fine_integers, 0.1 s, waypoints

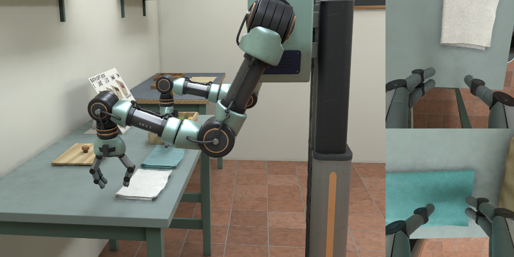R 471 -379 47, -1 1 -100, 1 -100 -1, 53, tips 0 -35 145, 12 34 147, -12 34 147. L 512 198 85, -1 -17 -98, -100 -1 1, 50, tips 0 34 146, 12 -33 147, -12 -33 147. Base. Camera 83 1461 563, 15 -96 -24, -99 -15 -2
47090,-37855,4673,-31279,-162,111,5261,0,-3530,14529,1152,3448,14655,-1151,3435,14665,51220,19772,8465,21419,-21122,1768,5006,0,3417,14555,1151,-3290,14677,-1152,-3309,14676,0,0,0

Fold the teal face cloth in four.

47082,-37870,4617,-31284,-114,69,5207,0,-3505,14526,1151,3496,14646,-1151,3421,14686,51218,19665,8463,21372,-21076,1881,5061,0,3488,14556,1152,-3250,14669,-1151,-3269,14668,0,60,0
